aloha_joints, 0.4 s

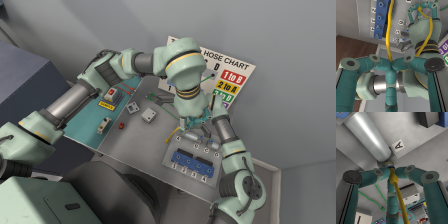R joints 81 8 -88 62 -113 100 62, 544 20 77, -21 22 -95, -72 62 30, 8, tips 0 -12 144, 11 8 143, -9 7 144. L joints 88 14 -55 99 -140 132 99, 480 -23 320, 11 -32 -94, 45 86 -24, 2, tips 0 9 134, 8 -5 134, -7 -6 134. Torso joints 381. Base. Camera 244 -63 765, 40 25 -88, 66 -75 9
[1.534, 0.239, -0.967, 1.724, -2.448, 2.309, 1.720, 0.02, 0.000, 0.009, 0.134, 0.008, -0.005, 0.134, -0.007, -0.006, 0.134, 1.409, 0.140, -1.529, 1.081, -1.964, 1.753, 1.089, 0.06, 0.000, -0.012, 0.144, 0.011, 0.008, 0.143, -0.009, 0.007, 0.144, 0.381, 0.000, 0.000, 0.000]

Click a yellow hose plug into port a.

[1.535, 0.239, -0.968, 1.719, -2.447, 2.309, 1.717, 0.00, 0.000, 0.002, 0.129, -0.001, 0.000, 0.127, 0.002, 0.001, 0.127, 1.390, 0.134, -1.535, 1.067, -1.968, 1.741, 1.086, 0.00, 0.000, -0.005, 0.141, 0.001, -0.001, 0.137, 0.001, 0.000, 0.138, 0.381, 0.000, 0.000, 0.000]
